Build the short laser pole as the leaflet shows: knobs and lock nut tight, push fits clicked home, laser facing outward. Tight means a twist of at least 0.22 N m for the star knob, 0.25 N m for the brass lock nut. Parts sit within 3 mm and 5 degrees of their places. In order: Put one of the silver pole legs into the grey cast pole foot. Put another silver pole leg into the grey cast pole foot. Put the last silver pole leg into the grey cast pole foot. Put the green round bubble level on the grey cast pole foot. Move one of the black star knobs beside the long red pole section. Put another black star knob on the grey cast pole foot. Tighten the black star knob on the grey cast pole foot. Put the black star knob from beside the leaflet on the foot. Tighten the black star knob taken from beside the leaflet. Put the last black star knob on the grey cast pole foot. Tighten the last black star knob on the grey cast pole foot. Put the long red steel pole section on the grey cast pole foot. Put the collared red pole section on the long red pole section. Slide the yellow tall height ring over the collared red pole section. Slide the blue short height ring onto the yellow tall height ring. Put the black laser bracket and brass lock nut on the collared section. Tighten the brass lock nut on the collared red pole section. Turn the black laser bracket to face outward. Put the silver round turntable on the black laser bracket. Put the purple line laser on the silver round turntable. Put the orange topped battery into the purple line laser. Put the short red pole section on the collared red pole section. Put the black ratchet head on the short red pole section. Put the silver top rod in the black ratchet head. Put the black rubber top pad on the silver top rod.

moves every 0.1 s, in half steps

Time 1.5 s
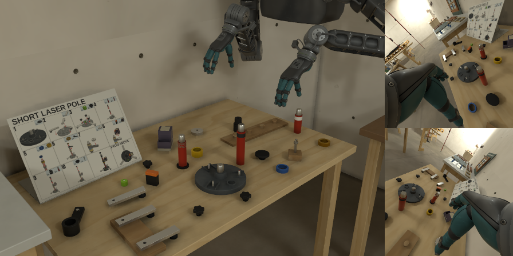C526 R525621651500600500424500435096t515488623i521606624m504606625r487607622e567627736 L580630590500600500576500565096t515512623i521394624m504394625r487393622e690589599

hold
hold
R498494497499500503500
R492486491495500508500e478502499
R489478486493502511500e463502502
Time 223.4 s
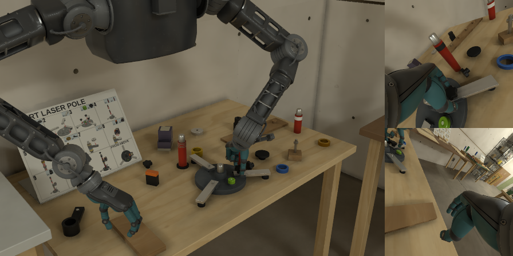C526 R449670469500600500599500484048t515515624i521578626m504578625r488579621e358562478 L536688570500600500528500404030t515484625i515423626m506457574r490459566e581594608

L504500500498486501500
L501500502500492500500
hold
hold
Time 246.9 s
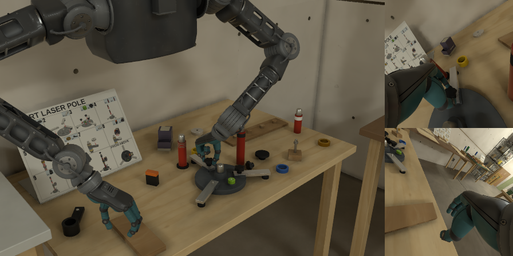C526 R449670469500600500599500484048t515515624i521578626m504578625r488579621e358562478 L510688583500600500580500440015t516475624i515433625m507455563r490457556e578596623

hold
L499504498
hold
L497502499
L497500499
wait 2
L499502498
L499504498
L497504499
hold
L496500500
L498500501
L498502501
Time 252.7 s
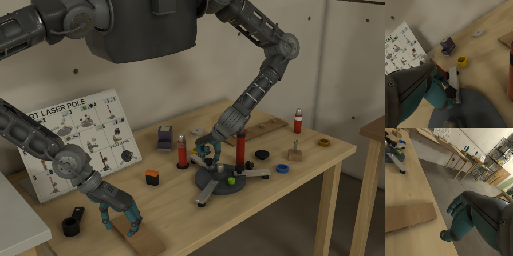C526 R449670469500600500599500484048t515515624i521578626m504578625r488579621e358562478 L510688583500600500580500440015t516474624i516433625m507455563r490457556e578596623

hold
L500502493
L502500496
L503502498
hold
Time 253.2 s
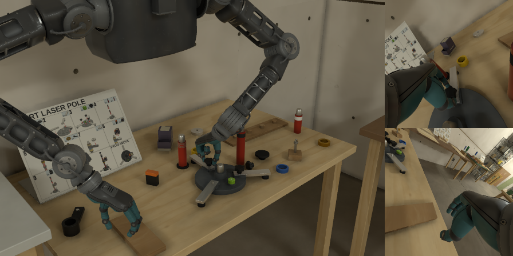C526 R449670469500600500599500484048t515515624i521578626m504578625r488579621e358562478 L510688583500600500580500440015t517475624i516433625m507455563r490457556e578596623

L501504497
L501506497
L502504496t500487497
L500502496
L499502498
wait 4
L496500498
L494498499
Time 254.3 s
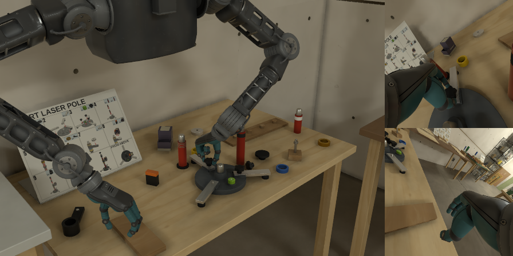C526 R449670469500600500599500484048t515515624i521578626m504578625r488579621e358562478 L510687583500600500580500440015t517475624i516434625m507455563r490457556e578596623

L494500499
L496498500
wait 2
L497502499
hold
L497504499
hold
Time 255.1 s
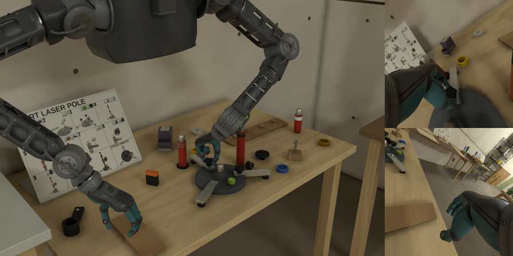C526 R449670469500600500599500484048t515515624i521578626m504578625r488579621e358562478 L509688583500600500580500440016t517476624i516435625m507455563r490457556e578596623

L497504502
hold
L497500502
L498500501
L498502501
L498504501
hold
L499504503
hold
L501500506
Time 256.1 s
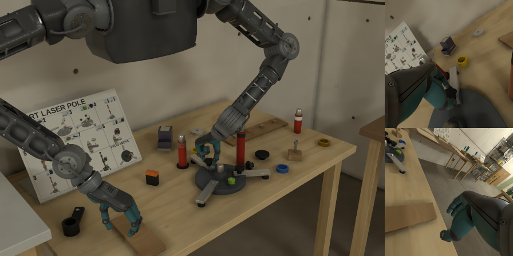C526 R449670469500600500599500484048t515515624i521578626m504578625r488579621e358562478 L509688583500600500580500440016t516476624i516435625m507455563r490457556e578596623

hold
L503500505
L502498503
L499500503
L499502503
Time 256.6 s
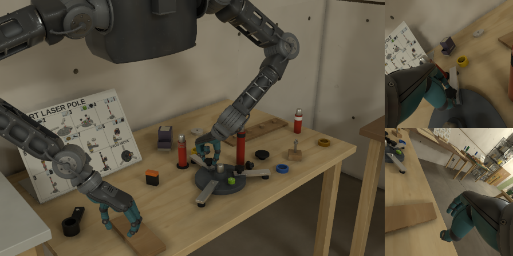C526 R449670469500600500599500484048t515515624i521578626m504578625r488579621e358562478 L509687584500600500580500440016t516476624i515435625m507455563r490457556e578595624

L501504502
L501506502
hold
L503504505
L506500501
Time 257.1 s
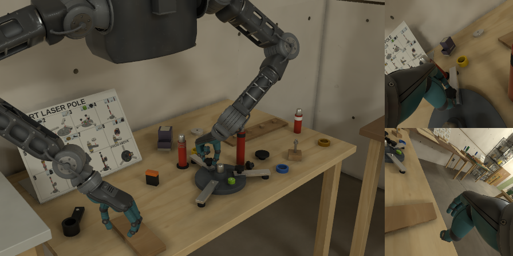C526 R449670469500600500599500484048t515515624i521578626m504578625r488579621e358562478 L510688584500600500580500440016t516476624i515434625m507455563r490457556e578595624

hold
L501502502
L501504502
hold
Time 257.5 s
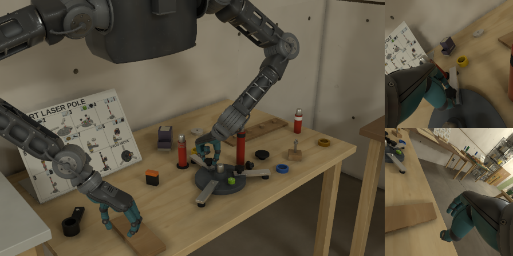C526 R449670469500600500599500484048t515515624i521578626m504578625r488579621e358562478 L510688584500600500580500440016t516476624i515434625m507455563r490457556e578595624

L501504502
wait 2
Lt500492498i501508498m500500501r500500501
Lt500502500i500498500m500500502r500501502
Lt500505500i500495500m500500503r500501502
L501504502t501504500r500501502
Li499498500m500500502r500500502
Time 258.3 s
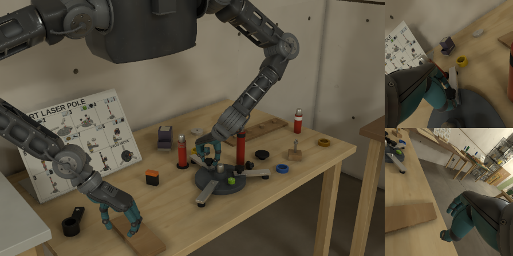C526 R449670469500600500599500484048t515515624i521578626m504578625r488579621e358562478 L510688584500600500580500440022t516480624i515430625m507456566r490458558e578596624

Lt502501500m500500502
Lr500500502
Lt501496500i500504500m500500502
Lt500490499i501510499
Lt500486498i502514498
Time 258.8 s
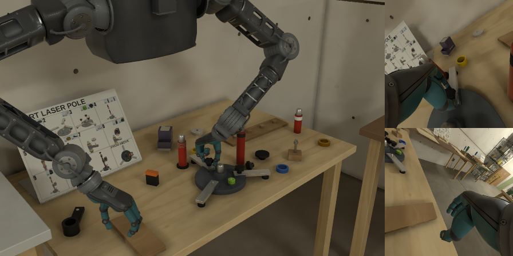C526 R449670469500600500599500484048t515515624i521578626m504578625r488579621e358562478 L510688584500600500580500440018t517477624i515433625m507456568r490458560e578596624

Lt497487498i502513497r500500501
Lm500500501
Lt496488497i503512496
Lt495487497i505513496
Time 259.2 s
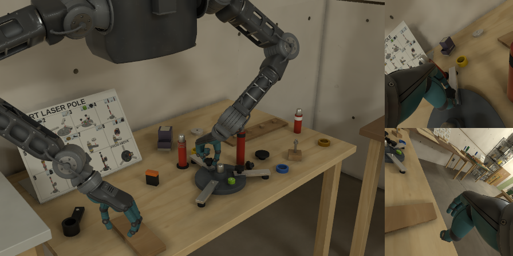C526 R449670469500600500599500484048t515515624i521578626m504578625r488579621e358562478 L510688584500600500580500440016t515476624i515434625m507456569r490458561e578596624

Lt494486497i506513496
Lt494484497i505514496
Lt496483498i504515497
Lt497483498i502515496
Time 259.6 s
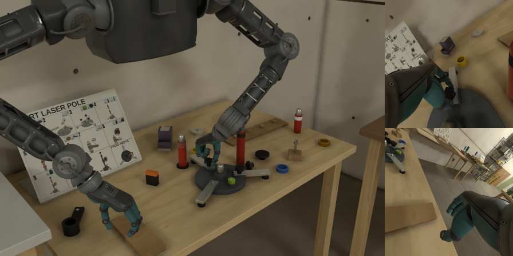C526 R449670469500600500599500484048t515515624i521578626m504578625r488579621e358562478 L510688584500600500580500440013t506474624i525437625m507456570r490458561e578596624

Lt499483498i500515496
Lt496495500i504503500
Lt496498500i504500500
Lt496500500i504497500
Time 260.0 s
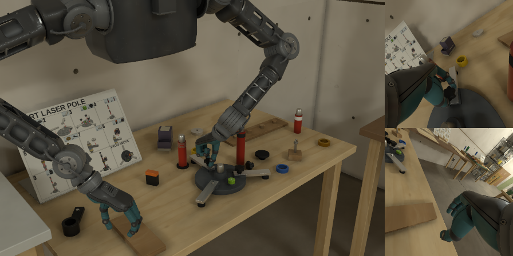C526 R449670469500600500599500484048t515515624i521578626m504578625r488579621e358562478 L510688584500600500580500440008t498471624i532441625m507456570r490458561e578596624

Lt500503500i500495500
Lt507507500i493492500
Lt515508500i485492500
Lt518507500i484494500
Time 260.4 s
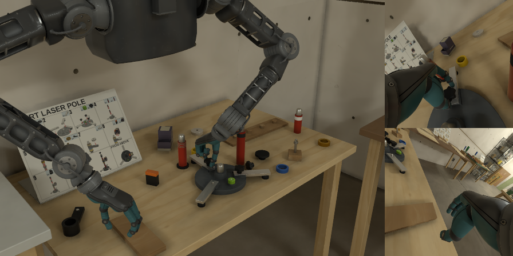C526 R449670469500600500599500484048t515515624i521578626m504578625r488579621e358562478 L510688584500600500580500440018t503477624i525432625m507456570r490458561e578596624

Lt514501499i489499499m500500501
Lt507493499i496507499
Lt502487498i501513498
Lt501486498i502514498
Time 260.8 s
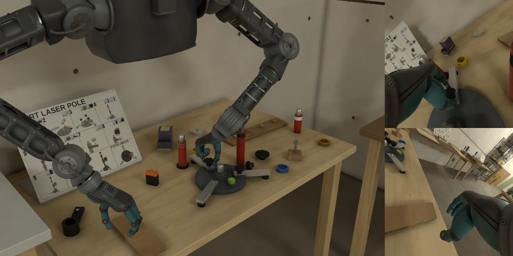C526 R449670469500600500599500484048t515515624i521578626m504578625r488579621e358562478 L510688584500600500580500440017t517476624i515434625m507456570r490458561e578596624

Lt497488497
Lt496488497i502512496
Lt495487497i504513496
Lt495486497i505513496
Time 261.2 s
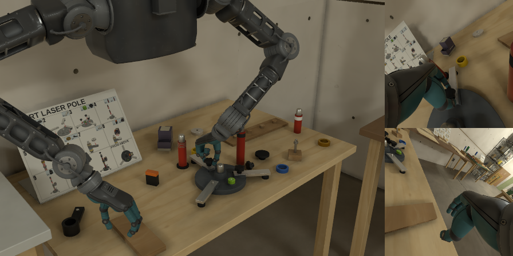C526 R449670469500600500599500484048t515515624i521578626m504578625r488579621e358562478 L510688584500600500580500440016t514476624i516434625m507456570r490458561e578596624

Lt495485497i506514496
Lt496484498i505514497
Lt497483498i503515496
Lt499483498i501515496
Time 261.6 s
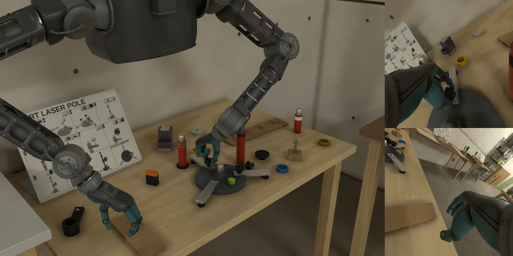C526 R449670469500600500599500484048t515515624i521578626m504578625r488579621e358562478 L510688584500600500580500440011t504473624i527438625m507456570r490458561e578596624

Lt501483498
Lt496497500i503501500
Lt495501500i503497500
Lt497502500i502496500
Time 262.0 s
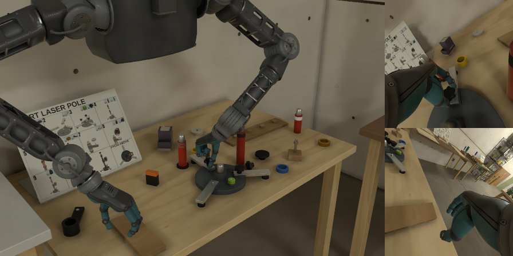C526 R449670469500600500599500484048t515515624i521578626m504578625r488579621e358562478 L510688584500600500580500440008t498471624i532440625m507456570r490458561e578596624

Lt504506500i497493500
Lt513508500i489491500
Lt518508500i483493500
Lt516503499i487497500
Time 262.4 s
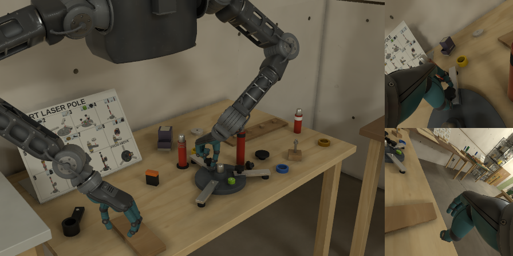C526 R449670469500600500599500484048t515515624i521578626m504578625r488579621e358562478 L510688584500600500580500440021t508479624i522431625m507456570r490458561e578596624

Lt509496499i493504500
Lt503490498i499510498
Lt501486498i501514498
Lt498488498i502513497
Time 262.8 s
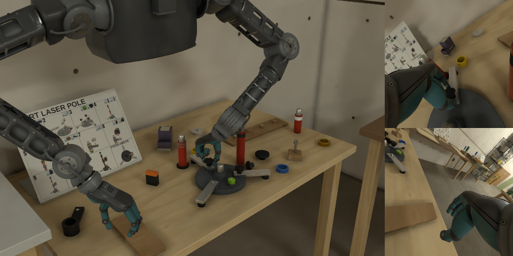C526 R449670469500600500599500484048t515515624i521578626m504578625r488579621e358562478 L510688584500600500580500440016t517476624i515433625m507456570r490458561e578596624

Lt497488498
Lt496488497i504513496
Lt495487497i505513496
Lt495485497i506514496
